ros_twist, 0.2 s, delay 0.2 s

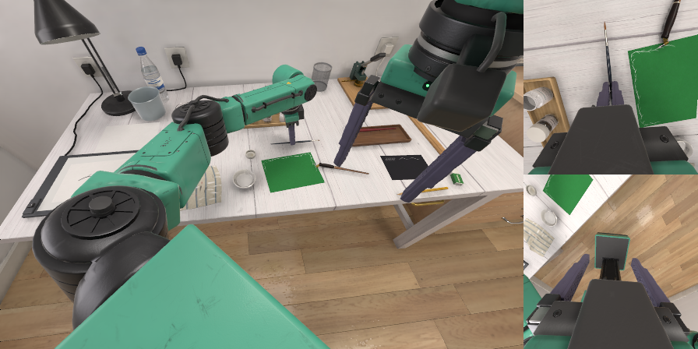R 329 36 338, 0 0 -100, 0 -100 0, 80. L 601 303 29, 12 -13 -98, -72 -70 0, 4. Camera 112 48 553, 46 38 -80, 63 -78 0

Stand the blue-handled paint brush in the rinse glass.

right_twist: {linear: {x: 0.000, y: 0.000, z: 0.000}, angular: {x: 0.00, y: 0.00, z: 0.00}}
right_gripper: {position: 0.080}
left_twist: {linear: {x: 0.000, y: 0.002, z: 0.074}, angular: {x: 0.00, y: 0.00, z: 0.00}}
left_gripper: {position: 0.000}
